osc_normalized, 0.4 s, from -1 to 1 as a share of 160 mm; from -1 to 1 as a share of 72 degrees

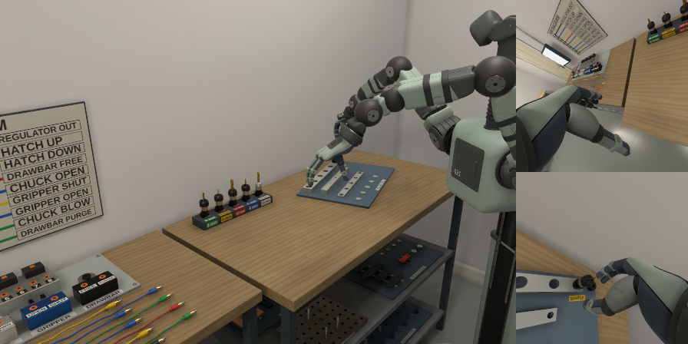R 281 -736 1028, 0 0 -100, 26 -97 -1, 42, tips 12 12 105, 20 67 105, 6 66 105, -8 34 55. L 570 72 1155, 0 0 -100, -100 0 0, 81, tips 13 10 103, 18 -89 104, 3 -89 105, -11 -90 102. Base. Camera 874 1122 1579, -10 -93 -35, -99 12 -3

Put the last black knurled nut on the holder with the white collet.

[-0.123, -0.409, -0.083, 0.000, 0.000, 0.000, -0.09, 0.000, 0.000, 0.000, 0.000, 0.000, 0.000, 0.000, 0.000, 0.000, 0.000, 0.000, 0.000, 0.000, -0.003, 0.000, 0.000, 0.000, 0.000, -1.00, 0.000, 0.000, 0.000, 0.000, 0.000, 0.000, 0.000, 0.000, 0.000, 0.000, 0.000, 0.000, 0.000, 0.000, 0.000]
